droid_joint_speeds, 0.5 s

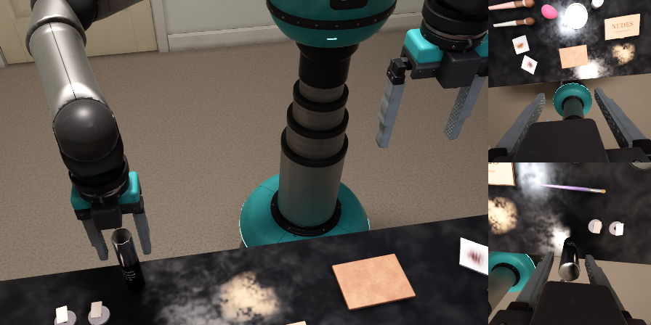R joints 58 73 -62 91 81 -87 16, 385 -404 104, 0 0 -100, 0 -100 0, 50. L joints 88 13 -64 89 87 -115 75, 400 -9 284, 0 0 -100, 0 -100 0, 80. Torso joints 205. Camera 812 -291 691, -69 10 -71, 16 99 -1

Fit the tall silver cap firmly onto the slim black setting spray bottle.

[0.03, 0.01, 0.02, 0.02, 0.01, -0.05, 0.01, 0.27, 0.00, 0.00, 0.00, 0.00, 0.00, 0.00, 0.00, 0.00, 0.000]
